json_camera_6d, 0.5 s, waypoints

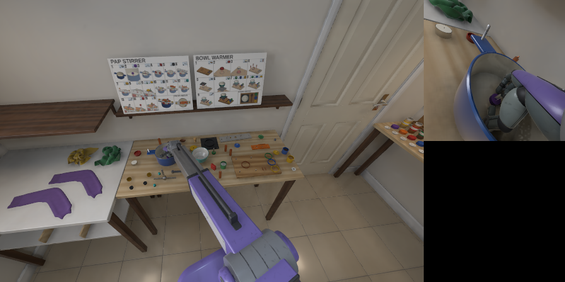R -313 119 1167, -6 74 67, -59 -57 57, 14, tips 17 24 104, 17 72 105, 7 34 81, -8 30 73, -18 30 64. Base. Camera 892, 0 -73 -69
{"arm": {"position": [-0.313, 0.119, 1.167], "rotation": [-0.805, 0.365, -0.468, -0.591, -0.570, 0.571], "gripper": 0.014, "thumb": [0.017, 0.024, 0.104], "index": [0.017, 0.072, 0.105], "middle": [0.007, 0.034, 0.081], "ring": [-0.008, 0.030, 0.073], "little": [-0.018, 0.030, 0.064]}, "base": [0.000, 0.000, 0.000]}

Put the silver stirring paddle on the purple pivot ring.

{"arm": {"position": [-0.313, 0.080, 1.130], "rotation": [-0.804, 0.365, -0.468, -0.591, -0.570, 0.571], "gripper": 0.015, "thumb": [0.017, 0.024, 0.104], "index": [0.017, 0.072, 0.105], "middle": [0.007, 0.037, 0.086], "ring": [-0.009, 0.031, 0.077], "little": [-0.018, 0.032, 0.071]}, "base": [0.000, 0.000, 0.000]}
